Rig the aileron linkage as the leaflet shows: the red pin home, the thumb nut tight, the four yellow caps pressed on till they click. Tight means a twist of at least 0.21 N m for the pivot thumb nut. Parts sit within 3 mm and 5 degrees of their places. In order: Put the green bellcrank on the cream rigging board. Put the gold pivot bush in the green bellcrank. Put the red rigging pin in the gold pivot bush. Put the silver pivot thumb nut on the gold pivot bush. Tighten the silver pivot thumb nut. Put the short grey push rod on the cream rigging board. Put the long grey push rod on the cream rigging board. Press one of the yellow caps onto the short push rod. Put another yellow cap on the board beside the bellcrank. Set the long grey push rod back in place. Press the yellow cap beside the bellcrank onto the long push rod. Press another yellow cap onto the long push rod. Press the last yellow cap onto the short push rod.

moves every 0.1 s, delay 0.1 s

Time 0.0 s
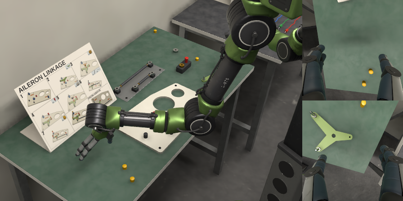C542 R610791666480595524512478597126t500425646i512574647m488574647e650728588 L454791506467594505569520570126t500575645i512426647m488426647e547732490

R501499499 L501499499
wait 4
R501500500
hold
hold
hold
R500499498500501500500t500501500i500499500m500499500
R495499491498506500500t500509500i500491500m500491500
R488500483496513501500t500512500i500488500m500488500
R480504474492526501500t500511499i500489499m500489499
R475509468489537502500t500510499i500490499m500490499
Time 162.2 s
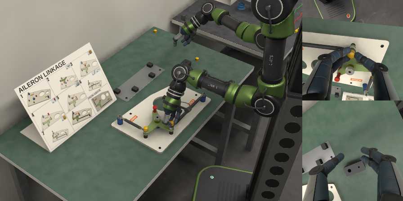C542 R545789687467591523582515555040t500471645i512528647m488528646e634734619 L529798550504600507442508419007t500512644i512488646m488488646e611734516

L501508500
L501508499
L501506499
L501507499
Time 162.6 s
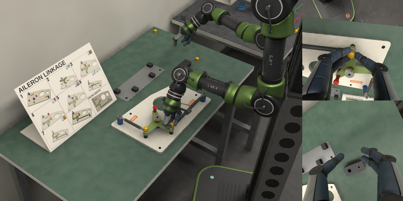C542 R545789687467591523582515555040t500471645i512528647m488528646e634734619 L529800550503600506442507419007t500512644i512488646m488488646e611734516

Lt500491497i500511496m500510497
hold
hold
R509499500500498498500 L500501501t500496499i500505498m500505498
R520500501500496495500 L499497502t500500499i500501500m500500499
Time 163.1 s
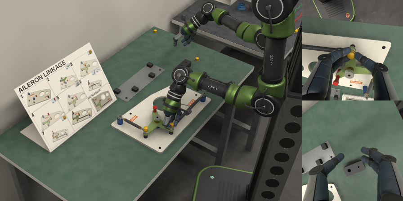C542 R545789687467591523582515555040t500471645i512528647m488528646e634734619 L529801550503600506442507419007t500512644i512488646m488488646e611734516

R535502502500491490500 L499490501500500502500t500501500i500499500m500498500
R546507503499487485500 L500481501501500507500t500502500i500497500m500497500
R552517504497483480500 L501473500503499520500t500503500i500497499m500496500
R551527505495481477500 L502469499505498532500t500505500i500495499m500496500
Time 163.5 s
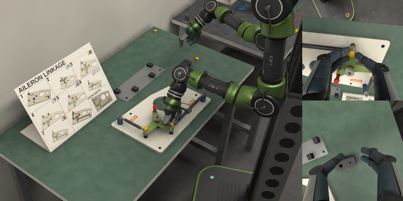C542 R557790688476595520576506564040t500471645i512528647m488528646e633734618 L528797550499600507441505419012t500514644i512485646m488485646e614733514

R540535504493482476500 L502475499506498531500t500505500i500496500m500496500
R526537503492485478500 L500482499505499523500t500504501i500497501m500497501
R513532501493490484500 L498491499t500503501
R505523501495495490500 L498496499501500505500
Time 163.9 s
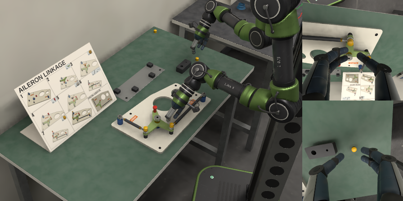C542 R570802689498599510562493578040t500471645i512528647m488528646e627735626 L528789550467594512444491418021t500519645i512481646m488481646e623729504

R501513500
R500506500499499498500
L501500499
hold
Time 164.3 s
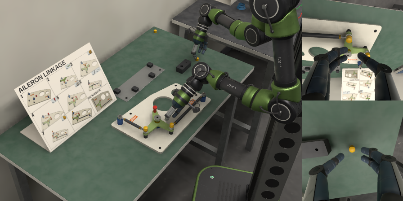C542 R571807689504600507559492580040t500471645i512528647m488528646e625735629 L527788550465593512444490418023t500521645i512480647m488480647e623729503

R501499499
hold
R500503500t500504500i500495500m500495500
R499510501
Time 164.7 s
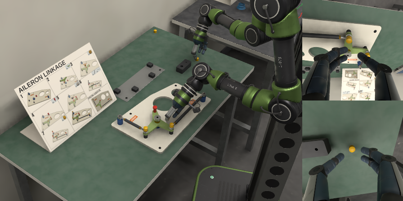C542 R571807689504600507559492580040t500471645i512528647m488528646e625735629 L527788550465593512444490418023t500521645i512480647m488480647e623729503

R498515501t500504500i500495500
R498516501500499500500t500504500i500495500m500495500
R499513501t500504500i500495500
R500508500t500504500i500495500m500496500
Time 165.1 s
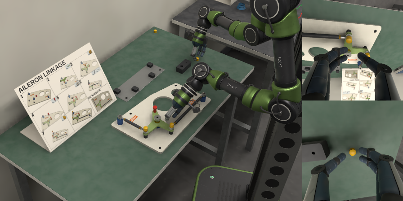C542 R570811690504600507558492581028t500476645i512521647m488521646e624735631 L527788550465593512444490418023t500521645i512480647m488480647e623729503

R500504500500500500500t500504500i500495500m500496500
Rt500504500i500495500m500496500
R500500500t500504500i500495500m500496500
Rt500504500i500495500m500495500
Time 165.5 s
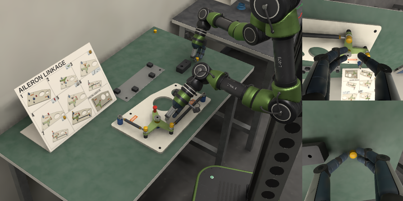C542 R570813690504600506558492581018t500481645i512516647m488517646e624735631 L527788550465593512444490418023t500521645i512480647m488480647e623729503

Rt500504500i500495500
Rt500504500i500495500m500495500
Rt500499500i500499500m500495500
Rm500498500
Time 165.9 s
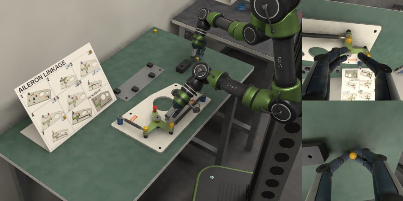C542 R570813690504600506558492581011t500484645i512512647m488512647e624735631 L527788550465593512444490418023t500521645i512480647m488480647e623729503

Rt500505498i500495498m500498499
Rt500511496i500492497m500496498
Rm500495497
hold
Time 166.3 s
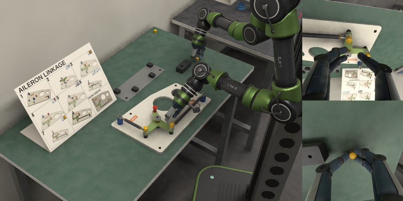C542 R570813690504600506558492581008t500486645i512511647m488511647e624735631 L527788550465593512444490418023t500521645i512480647m488480647e623729503

R501500500m500494497
Rt500507498m500494498
hold
hold
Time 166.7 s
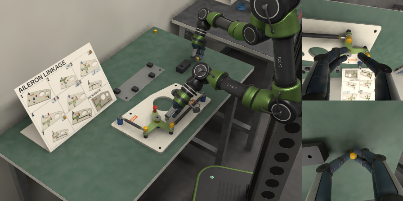C542 R570813690504600506558492581008t500486645i512511647m488511646e624735631 L527788550465593512444490418023t500521645i512480647m488480647e623729503

R500490499500499500500
R499479496500498500500
R496466486500495500500
R493458472500491500500
